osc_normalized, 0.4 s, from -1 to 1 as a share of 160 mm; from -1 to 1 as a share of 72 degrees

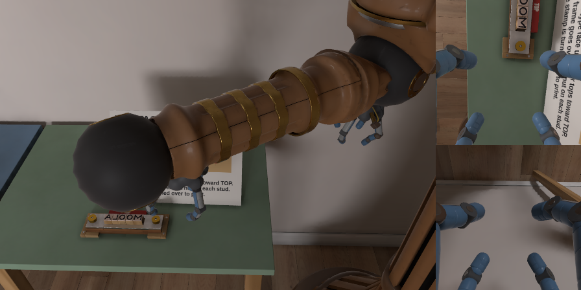R 366 -209 99, 16 2 -99, 98 13 16, 90, tips 0 -55 179, 54 0 179, 0 55 179, -54 0 179. L 433 482 188, 24 16 -96, 96 12 26, 116, tips 0 68 179, 67 0 179, 0 -67 179, -67 0 179. Base. Camera -194 789 973, 61 -45 -66, -61 -79 -3

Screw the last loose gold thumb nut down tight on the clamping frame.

[0.000, 0.002, 0.000, 0.000, 0.000, 0.000, 0.07, 0.000, 0.000, 0.000, 0.000, 0.000, 0.000, 0.000, 0.000, 0.000, 0.000, 0.000, 0.000, -0.028, -0.010, 0.004, 0.003, -0.003, 0.000, -0.23, 0.000, 0.000, 0.000, 0.000, 0.000, 0.000, 0.000, 0.000, 0.000, 0.000, 0.000, 0.000, 0.000, 0.000, 0.000]
